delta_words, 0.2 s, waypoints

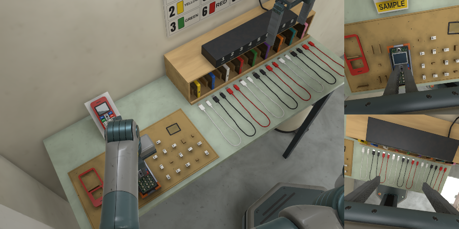R 304 629 679, 0 100 0, 80 0 60, 128. L -161 861 322, 0 100 0, 85 0 53, 13. Base. Camera 904, -6 85 53, 100 7 0

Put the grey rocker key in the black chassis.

R right 0 tipaway 0 L right 0 tipaway 0 close 3 B500500500
